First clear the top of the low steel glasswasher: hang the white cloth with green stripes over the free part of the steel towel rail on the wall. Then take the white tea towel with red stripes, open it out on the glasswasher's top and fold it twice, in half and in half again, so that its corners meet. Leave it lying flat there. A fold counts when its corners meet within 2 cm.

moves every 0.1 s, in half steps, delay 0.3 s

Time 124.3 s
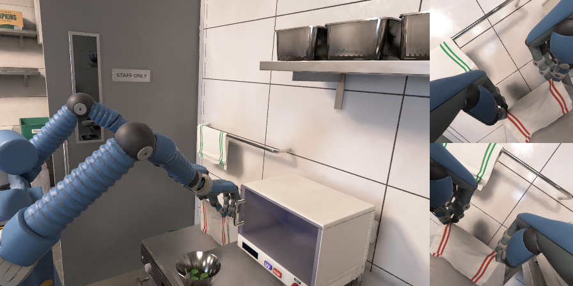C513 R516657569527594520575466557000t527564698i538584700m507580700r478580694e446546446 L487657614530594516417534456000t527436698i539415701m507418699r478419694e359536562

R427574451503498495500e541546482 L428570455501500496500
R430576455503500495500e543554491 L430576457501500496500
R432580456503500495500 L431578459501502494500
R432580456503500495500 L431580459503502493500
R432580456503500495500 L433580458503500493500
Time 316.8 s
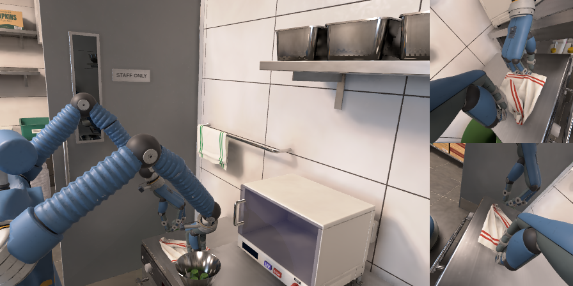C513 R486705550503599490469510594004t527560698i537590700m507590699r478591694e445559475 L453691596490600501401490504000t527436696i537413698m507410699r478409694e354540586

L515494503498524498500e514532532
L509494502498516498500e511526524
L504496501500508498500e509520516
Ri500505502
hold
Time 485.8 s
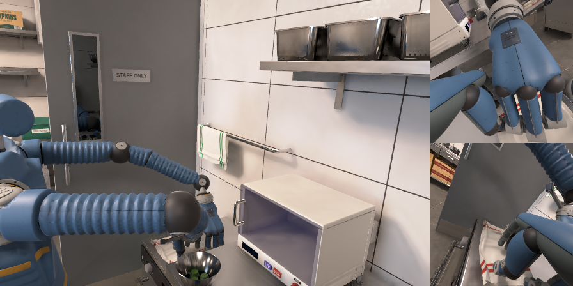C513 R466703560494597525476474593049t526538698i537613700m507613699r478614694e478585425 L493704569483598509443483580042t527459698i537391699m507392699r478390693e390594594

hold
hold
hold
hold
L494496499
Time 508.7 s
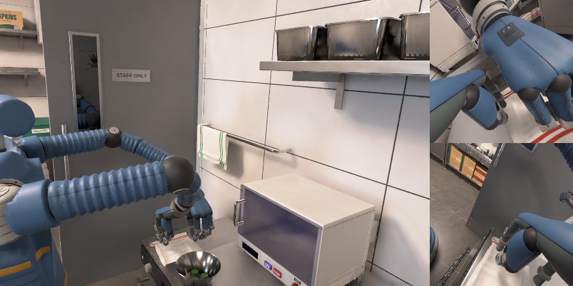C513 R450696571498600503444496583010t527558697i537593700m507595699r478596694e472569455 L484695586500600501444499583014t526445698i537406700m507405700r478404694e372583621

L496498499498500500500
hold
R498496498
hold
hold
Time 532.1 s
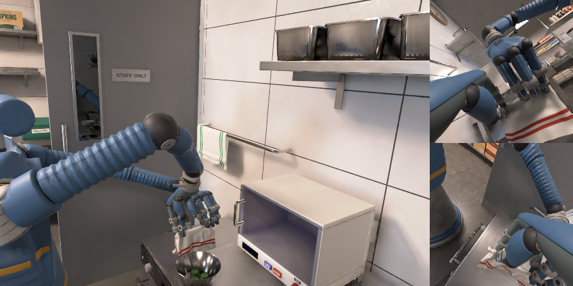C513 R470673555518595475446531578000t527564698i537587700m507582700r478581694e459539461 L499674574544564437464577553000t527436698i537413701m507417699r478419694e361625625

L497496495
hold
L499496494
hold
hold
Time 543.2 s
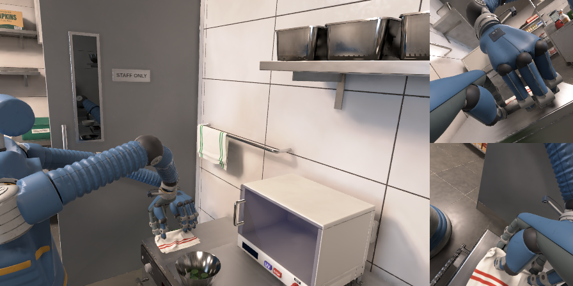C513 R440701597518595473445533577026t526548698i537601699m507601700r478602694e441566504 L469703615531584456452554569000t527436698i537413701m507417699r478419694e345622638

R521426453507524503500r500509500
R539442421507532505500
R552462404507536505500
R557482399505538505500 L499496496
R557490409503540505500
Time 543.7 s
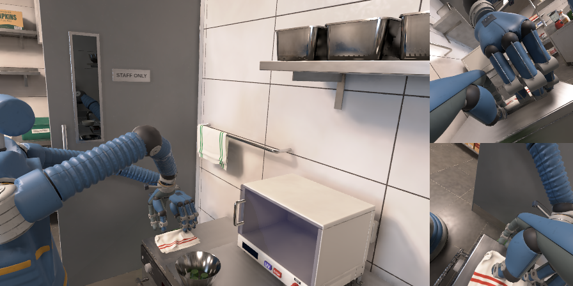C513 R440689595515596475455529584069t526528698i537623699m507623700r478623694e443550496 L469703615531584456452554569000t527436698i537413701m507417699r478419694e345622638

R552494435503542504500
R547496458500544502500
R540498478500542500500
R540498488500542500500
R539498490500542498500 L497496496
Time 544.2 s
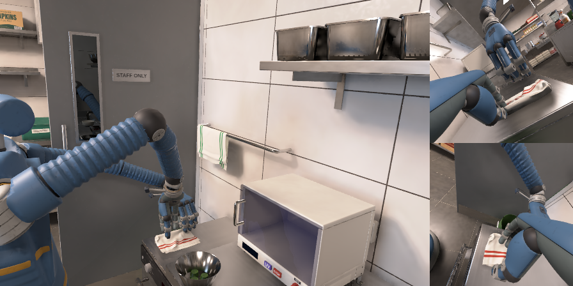C513 R452686576504598479483522596070t526527698i537623699m507623700r478623694e447537482 L470703615531584456452554569000t527436698i537413701m507417699r478419694e345623638

R541496492500544498500
R537498491502544498500
R539496492502544498500
R538500498502542498500
R540500508502542498500
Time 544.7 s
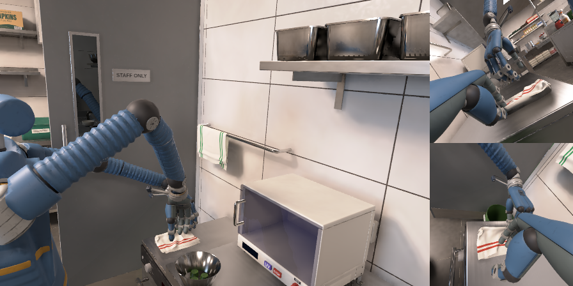C513 R461686573496598479517521596070t526527698i537623699m507623700r478623694e439532486 L470703615531584456452554569000t527436698i537413701m507417699r478419694e345622638

R544504526501542496500
R546508538499542496500
R547510552499542496500
R546510556499544496500
R544508557501542496500
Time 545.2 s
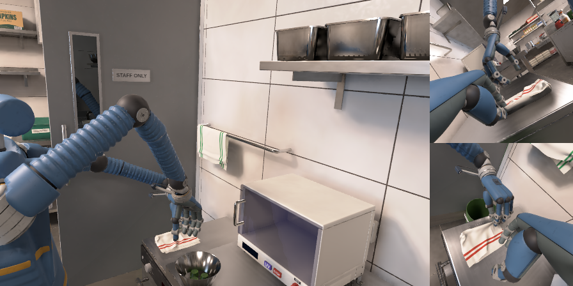C513 R471687576489598484550520585070t526527698i537623699m507623700r478623694e428532497 L469703615531584456452553569000t527436698i537413701m507417699r478419694e345622638

R539508553501538496500e464568564
R531506543501530494500e488560541
R522504528501520494500e501548526
R513502512503510493500
R505498503503504495500
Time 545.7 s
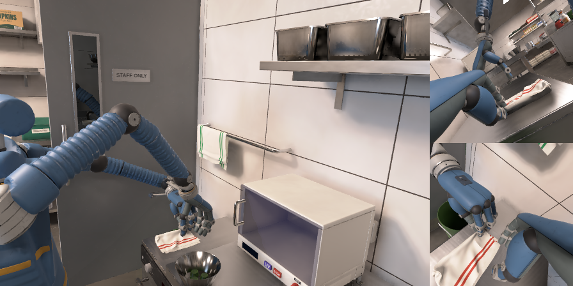C513 R481690589483598487574522563070t526527698i537623699m507623700r478623694e420543511 L470703615531584456452554569000t527436698i537413701m507417699r478419694e345622638

hold
hold
hold
hold
hold
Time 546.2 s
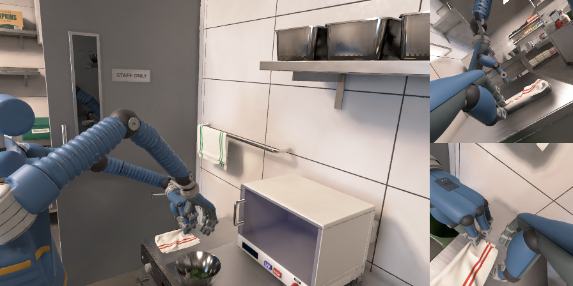C513 R483691592484598488579519558070t526527698i537623699m507623700r478623694e418545513 L469703615531584456452554569000t527436698i537413701m507417699r478419694e345622638

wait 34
R498506498498500500500e517528503
R496516499498498498500e518534507
R492532502495498497500e520546508
R490538502493498493500e520550510
R490538502e520550510
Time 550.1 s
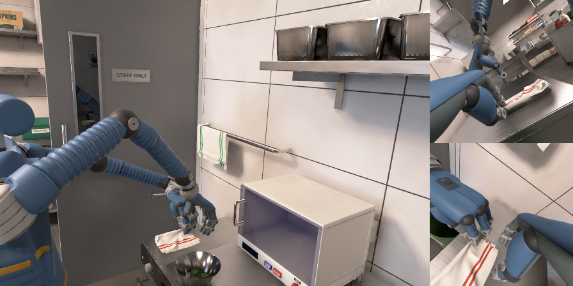C513 R483692592485598487579520558070t526527698i537623699m507623700r478623694e419546513 L469703615531584456452554569000t527436698i537413701m507417699r478419694e345622638

R494526501495500495500e518544509
R496514499
hold
hold
R499496496
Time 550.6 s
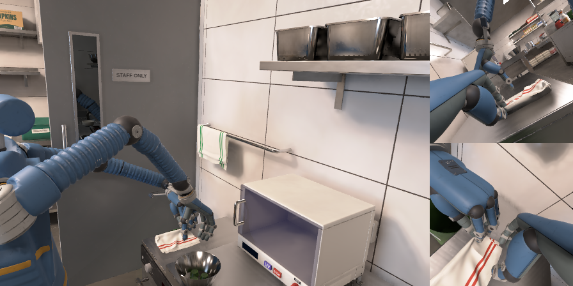C513 R482700592488598483579520557070t526527698i537623699m507623700r478623694e421552515 L470703615531584456452554569000t527436698i537413701m507417699r478419694e345622638

hold
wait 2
R497500496
R497506496
R497512496
R499516496
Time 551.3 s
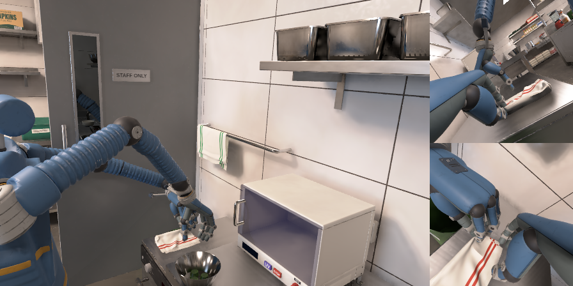C513 R482700592488598483579520558070t526527698i537623699m507623700r478623694e421552515 L470703615531584456452554569000t527436698i537413701m507417699r478419694e345622638

R499514496502500500500
R499508496
R497504496
R497502496
hold
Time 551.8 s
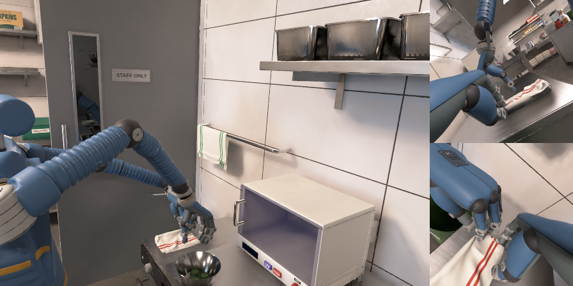C513 R482703592489598483579519558070t526527698i537622699m507623700r478623694e421554516 L470703615531584456452554569000t527436698i537413701m507417699r478419694e345622638

R497500496i500502501
hold
hold
Ri500503501
hold
Ri500504500
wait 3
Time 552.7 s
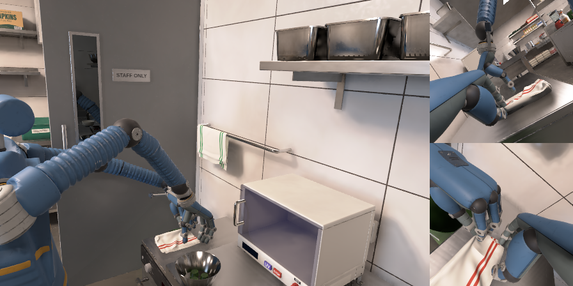C513 R482703592489598484579518558070t526527698i537622700m507623700r478623694e420554516 L469703615531584456452554569000t527436698i537413701m507417699r478419694e345622638

Ri500504501
Ri500505501
hold
L498496498
Ri500505500 L496496501
L493496504
L489496508
L488496511
L488496513
L490498510
L491498508
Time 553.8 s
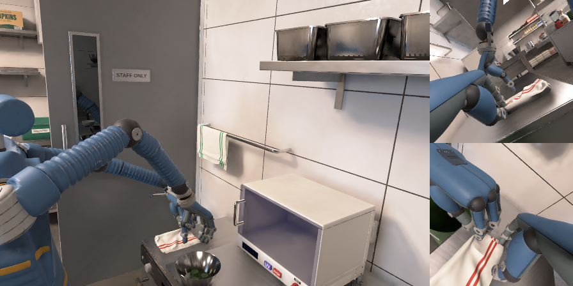C513 R482703592489598484579518558070t526527698i537623700m507623700r478623694e420554516 L468703617531584456452554569000t527436698i537413701m507417699r478419694e344622638

L493496504
hold
hold
hold
Lt503470488
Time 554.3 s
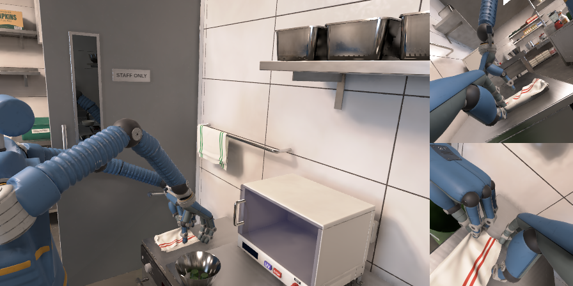C513 R482703592489598484579518558070t526527698i537623700m507623700r478623694e420554516 L467703619531584456452554569000t527436698i537413701m507417699r478419694e344623639

Lt502480492i499513495m500502498r500495500
Ri500504501 Lt501500498i500496499m500491500r500486500
Lt500513500i500487499m500485500r500489499
Lt500516501i500486499m500484501r500485500
Lt499515501i500489500
Lt500505500i500497500m500497500
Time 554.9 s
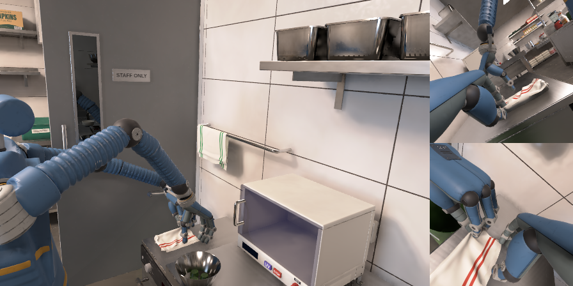C513 R482703592489598484579518558070t526527698i537623700m507623700r478623694e420554516 L467703619531584456452554569004t527438697i537409699m507408699r478408694e344622639

Lt500503500
Lt500503501
L497496496
hold
L497494496
Ri501504500 Lt500503501
L498492498
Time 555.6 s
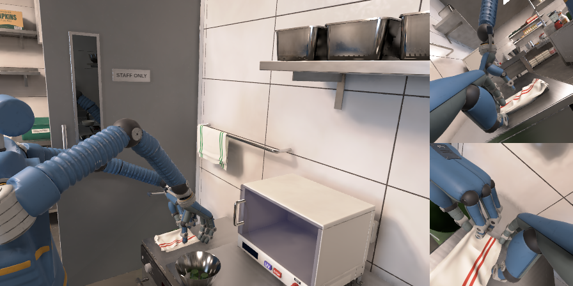C513 R482703592489598484579518558070t526527698i537623700m507623700r478623694e420554516 L467702619531584456452554569025t527450698i537399699m507399699r478398694e344622639

L498492498
L493488505m500500501
Ri500504500 L488484513t500507501i500495501m500495501r500495500
L484468520503500504500t500512500i500488500m500488500r500488500
L485452517507500507500t500509499
R497496496e525520493 L494430509514500509500
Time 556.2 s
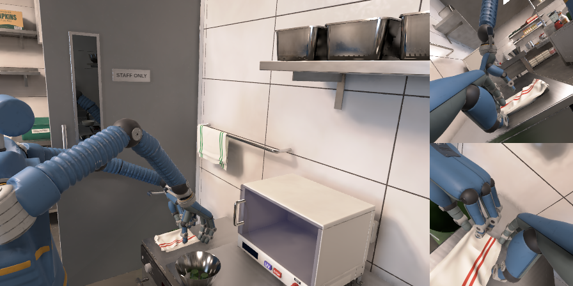C513 R482703592489598484579518558070t526527698i537623700m507623700r478623694e420554516 L466702620531585456452553569028t526453698i537399699m507399700r478398694e343621640

R497488496i500504501e529516490 L502420502519500513500
R500476498 L515422495519500515500
R502464498i500501501 L523436493519498515500
R503456495502496500500i500497500 L527454493517496513500
R504454489504492497500i500496500 L531464494516494511500
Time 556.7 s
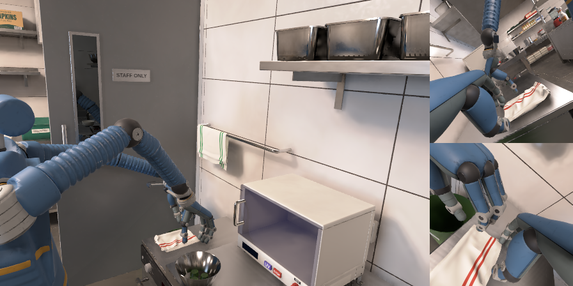C513 R482702592489598483580519558072t526527698i537627700m507623700r478623694e422553514 L465688624525591466447542574050t526463698i537387699m507387699r478386694e340607645

R510454478509484494500i500497499 L534472495515494511500
R514456467515478493500 L536478495514492509500
R518458456520470490500 L538484496514490509500
R517462452522468489500 L538488496514490509500
R517464452520468490500 L536488497514490509500
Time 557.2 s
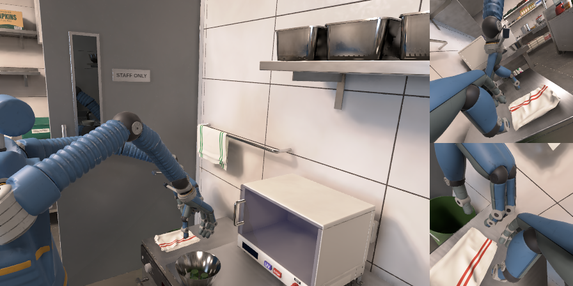C513 R484694590493599486576514563070t526527698i537623700m507623700r478623694e421543510 L471682624516596477441528576050t526463698i537387699m507387699r478386694e348595641

R517468454519470492500 L533490500514492507500
R513474463513476493500 L526490499511492504500
R507482472509484496500 L520492496507494503500
R501492485504492499500
hold
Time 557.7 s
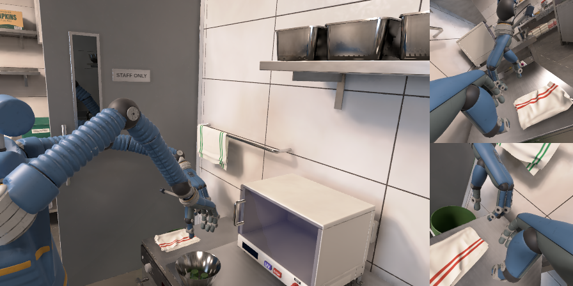C513 R489685581504600504558495581070t526527698i537623699m507623700r478623694e423533502 L480680625509599487434516574050t526463698i537387699m507387699r478386694e357590635

hold
L498496498502500500500
R497496496 L497496496
hold
hold
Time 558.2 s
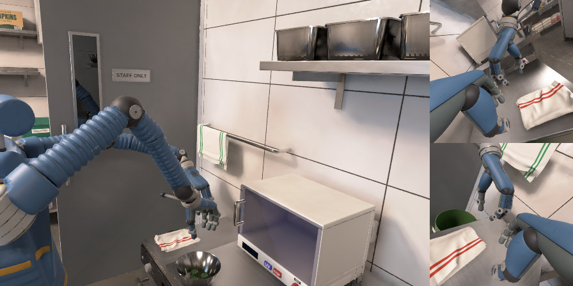C513 R490684579505600507554492584070t526527698i537623699m507623700r478623694e425532500 L482680625509599489433514573050t526463698i537387699m507387699r478386694e357589635

hold
R496498499
hold
R496498499
hold
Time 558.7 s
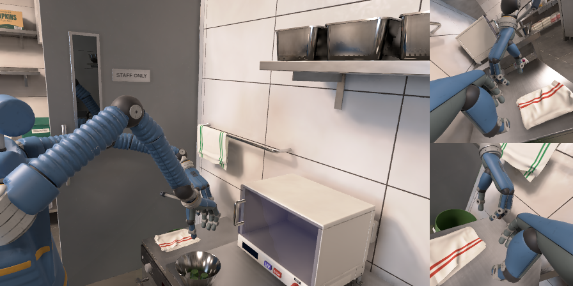C513 R490684579505600507554492584070t526527698i537623699m507623700r478623694e425532500 L482680625508599490433513573050t526463698i537387699m507387699r478386694e358588635

hold
R496492491 L500492492501502496500
R495486483 L502488489502506491500
R492472469502502498500e516500489 L505480483503510483500e500524500
R489462457504502497500e502476479 L508474478504514477500
R487452445505504497500e498464470 L511468471504518471500
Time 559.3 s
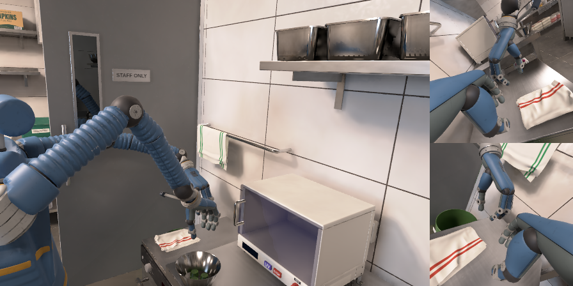C513 R489684579505600507554492584070t526527698i537623699m507623700r478623694e424531499 L482679625510599490433514573050t526463698i537387699m507387699r478386694e357588635

R486448438506504499500e506458458 L514464469506522466500
R485446436504504499500e507456452 L516462466505524464500
R485446434504504499500e502456451 L518464466505524464500
R485446434504504499500e497456454 L516464468505522464500
R485444434504504499500 L516464468505522464500
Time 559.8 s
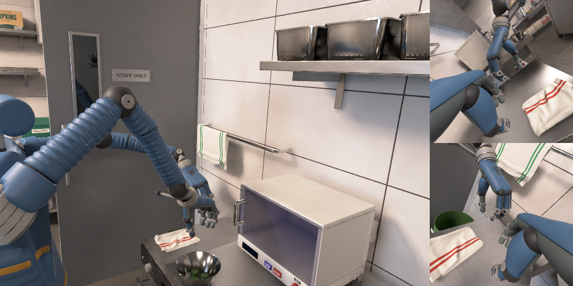C513 R488674568508599511556486582070t526527698i537623699m507623700r478623694e419520494 L486673620529595492448523582050t526463698i537387699m507387699r478386694e350590640

R485444436504504499500 L516464468505524462500
R486446438502504500500 L518468466505524462500
R487448445502504500500 L522470465505524462500
R489450453502504500500 L525472462505524464500
R489452465502504502500 L527478462505524464500
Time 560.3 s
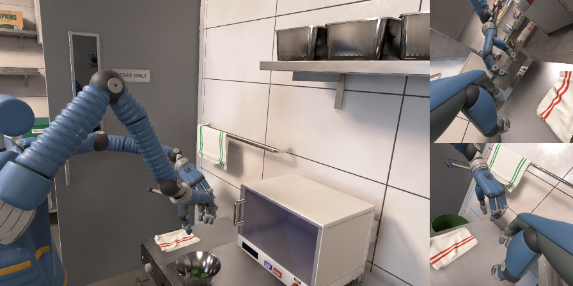C513 R485662554512598515558480579070t526527698i537623699m507623700r478623694e412509486 L491665612553584488472530591050t526463698i537387699m507387699r478386694e346597642

R491454473500504502500 L531482461505522464500
R492454479500504502500 L531486461505522464500
R493454483500504500500 L535484458507522464500
R492456481502504500500 L535484460507522464500
R493456483502504500500 L535484458507522464500
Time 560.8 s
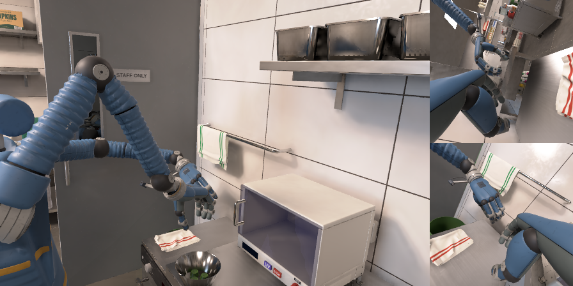C513 R483651545514597517561478576070t526527698i537623699m507623700r478623694e406500478 L499659604572566480499531595050t526463698i537387699m507387699r478386694e350606639

R495456483502504500500 L535484460507522464500
R493456483502504500500 L535486460507522464500
R493460485502504500500 L531486463506520468500
R493464487502504500500 L528488466505516473500
R496474489 L519488474504510479500
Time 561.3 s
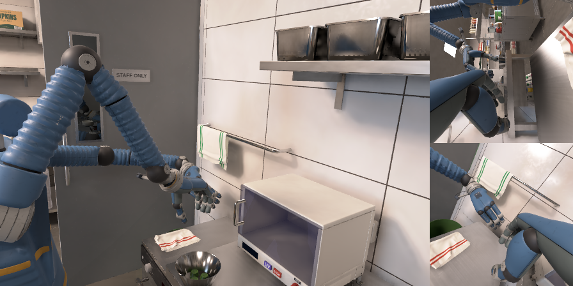C513 R482641542516597518563476574070t526527698i537623699m507623700r478623694e399494471 L507654595583544467525522594050t526463698i537387699m507387699r478386694e361613629

R496480493502502500500 L513490481504506487500
R497490495 L504494489503502493500
hold
hold
hold
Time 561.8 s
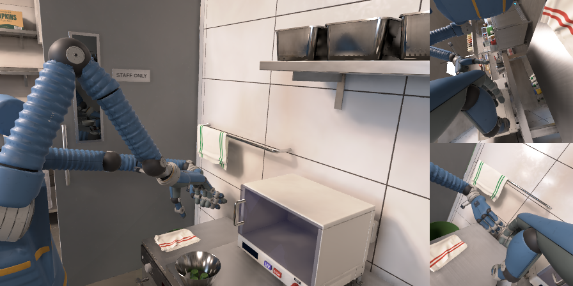C513 R481635539517597519565474572070t526527698i537623699m507623700r478623694e395492468 L513652589586530458540514591050t526463698i537387699m507387699r478386694e370615619

hold
hold
R498500498 L495498497
R498508498e510520510 L495508497e518514478
R498522498e510534510 L495522497e520530478
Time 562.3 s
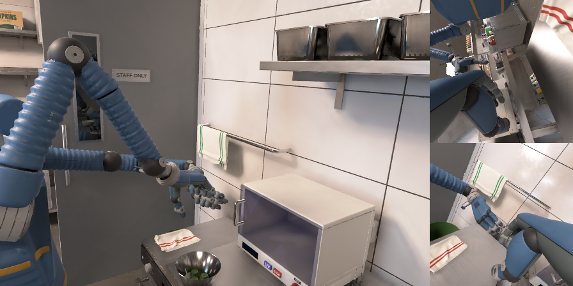C513 R481635539517597519565474572070t526527698i537623699m507623700r478623694e395492467 L513652589586529458540513591050t526463698i537387699m507387699r478386694e370615620

R500538498e512550508 L495538497e520544478
R500550498e516558509 L497548496e520552476
R500560498e520564516 L497558496e521556473
R498558498e517562515 L495556497e520556476
R498552498e516558509 L495550497e518554478
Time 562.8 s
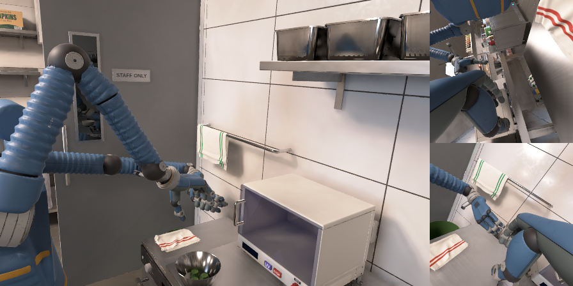C513 R481641539517597519565475572070t526527698i537623699m507623700r478623694e395498468 L513659589586530458539513591050t526463698i537387699m507387699r478386694e370621620

R498546498e513556504 L495544497e516550480
R498548498e515558505 L495546497e518552478
R498548498e515558505 L495548497e518552478
R498548498e515558505 L495548497e518552478
R498544498e515556503 L495546497e516550480
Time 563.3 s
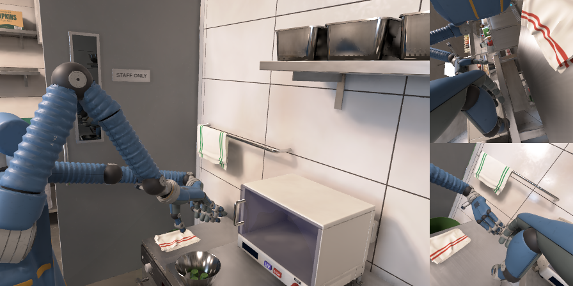C513 R481654539517597519565474572070t526527698i537623699m507623700r478623694e395510470 L513671589586529458539513591050t526463698i537387699m507387699r478386694e370634619

R498546498e515556503 L495544495e516550480
R498546498e515556503 L495544497e516550480
R500546498e515556503 L497544496e518550480
R500546498e515556503 L497546496e518550480
R500540498e512554500 L497540496e515548483
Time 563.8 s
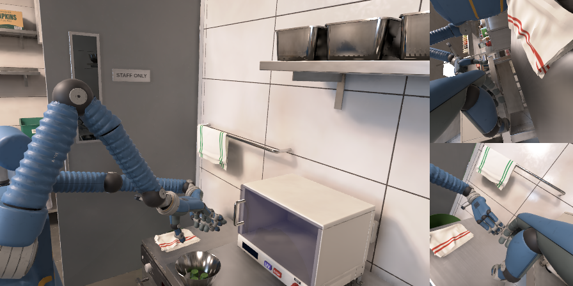C513 R481666539517597519565474572070t526527698i537623699m507623700r478623694e395522470 L513683589586529458539514591050t526463698i537387699m507387699r478386694e370645619

R498532498e511546494 L495530497e513542485
R498516498e509530496 Le513528485
Re512516500 L495500497
hold
hold
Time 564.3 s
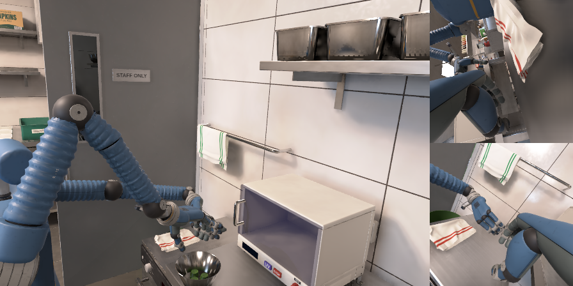C513 R481675539517597519565475572070t526527698i537623699m507623700r478623694e395532468 L513692589586529458539514591050t526463698i537387699m507387699r478386694e370655619

hold
hold
L495498497
R498504498 L495504497
R498516498e515524505 L495516497e515518483
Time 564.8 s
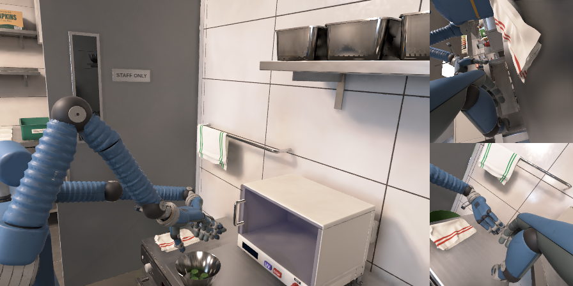C513 R481675539517597519565474572070t526527698i537623699m507623700r478623694e395532468 L513692589586529458539514591050t526463698i537387699m507387699r478386694e370655619

R498530498e515538503 L495528497e515532483
R498532498e515542501 L495532497e513536485
R500518498e513528502 Le515524483
R500502498e513512504
Re515506505
hold
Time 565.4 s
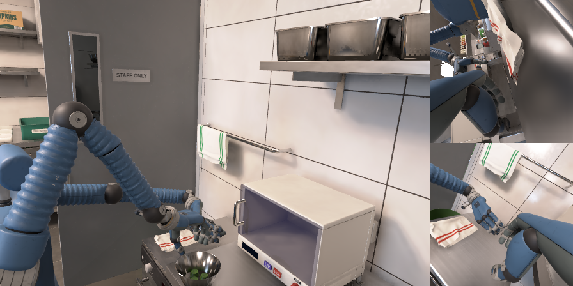C513 R481680539517597519565475572070t526527698i537623699m507623700r478623694e395537468 L513698589586530458539514591050t526463698i537387699m507387699r478386694e370661619

hold
hold
L500498498
L502496500
L502496502
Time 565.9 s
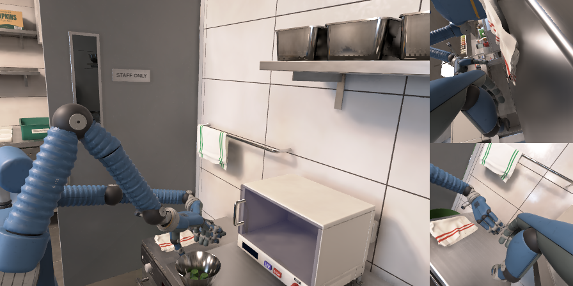C513 R481680539517597519565474572070t526527698i537623699m507623700r478623694e395537468 L513697589586529458539513591050t526463698i537387699m507387699r478386694e370661619

L502496502
hold
hold
hold
R498496498 L495494495
